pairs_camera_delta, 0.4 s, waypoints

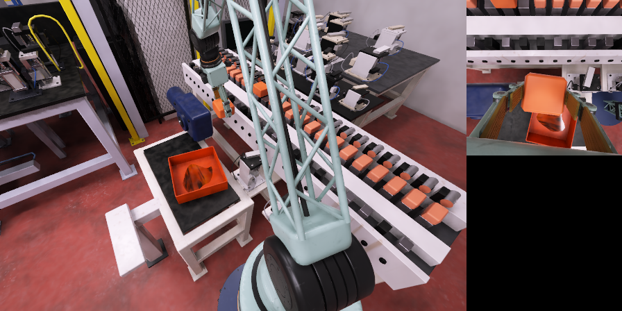R -49 -249 997, 17 57 80, 43 69 -58, 99. Base. Camera 1582, 0 -66 -75

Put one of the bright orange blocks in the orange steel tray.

position x=-73 y=+126 z=-24 rotation rx=-1.4 ry=+2.3 rz=+3.5 grip=-10 | base forward=+0 left=+0 turn_left=+0.0
